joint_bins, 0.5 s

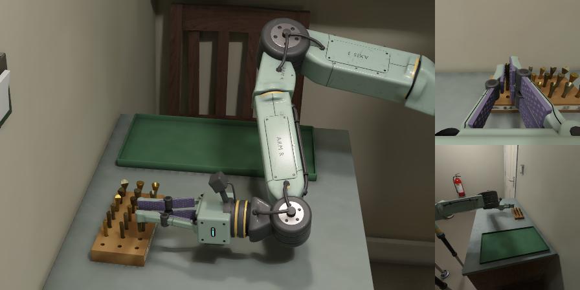R joints 12 102 -118 116 10 -101 -59, 799 255 83, 100 -6 -6, -6 -100 0, 6. Torso joints 601. Base. Camera 635 1270 790, 4 -87 -49, -100 -7 4

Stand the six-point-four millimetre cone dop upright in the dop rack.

127 125 125 126 125 128 130 0 128 128 128 128
